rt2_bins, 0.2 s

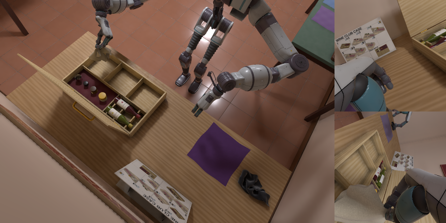R 790 -386 1083, 69 -13 -71, 19 98 0, 0, tips 19 49 154, 30 66 156, 6 59 153. L 708 334 994, 0 -14 -99, -100 1 0, 50, tips 21 -23 153, 30 -93 154, 6 -93 155. Base. Camera 1328 433 2197, -36 -18 -91, -59 80 8

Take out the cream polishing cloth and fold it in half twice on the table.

0 128 140 128 128 128 128 255 128 128 128 128 128 128 128 128 128 128 128 128 128 128 128 147 128 128 128 128 128 128 128 128 128 128 116 128
